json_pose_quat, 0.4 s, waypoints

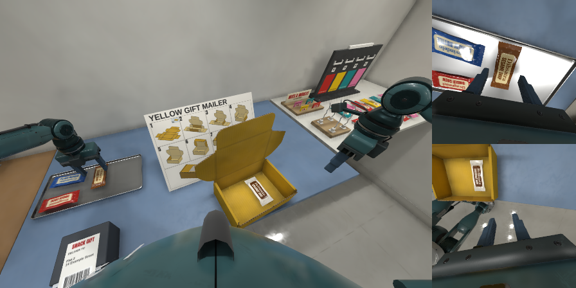R 380 -332 213, 0 14 -99, 64 -76 -11, 36. L 474 484 53, -1 0 -100, 37 -93 0, 64. Base. Head 0 45. Camera 111 0 560, 71 0 -71, 0 -100 0
{"right": {"position": [0.380, -0.332, 0.213], "rotation": [0.065, -0.937, -0.342, -0.022], "gripper": 0.036}, "left": {"position": [0.474, 0.484, 0.053], "rotation": [0.000, -0.982, -0.188, 0.003], "gripper": 0.064}, "base": [0.000, 0.000, 0.000], "head": [-0.001, 0.784]}

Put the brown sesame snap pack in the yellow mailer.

{"left": {"position": [0.474, 0.482, 0.017], "rotation": [-0.001, -0.983, -0.183, -0.001]}, "head": [-0.003, 0.784]}
